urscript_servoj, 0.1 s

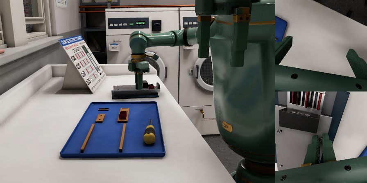R joints 127 103 -121 123 -133 109 149, 329 -473 49, 0 -1 -100, -30 95 -1, 8. L joints -3 126 38 120 164 -107 80, 369 293 286, 0 0 -100, 0 100 0, 110. Torso joints 269. Base. Camera 646 771 355, -23 -94 -25, -97 25 -2
servoj([2.2223, 1.7996, -2.1040, 2.1483, -2.3159, 1.9053, 2.5997]) # right
rq_move(237) # right
servoj([-0.0465, 2.1927, 0.6584, 2.1023, 2.8654, -1.8731, 1.4021]) # left
rq_move(0) # left
set_torso([0.269])
set_base([0.000, 0.000, 0.0000])

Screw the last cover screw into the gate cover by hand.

servoj([2.3092, 1.8077, -2.1792, 2.1448, -2.3429, 1.9362, 2.7604]) # right
rq_move(243) # right
servoj([-0.0528, 2.1913, 0.6581, 2.1035, 2.8589, -1.8686, 1.4003]) # left
set_torso([0.270])
set_base([0.000, 0.000, 0.0001])
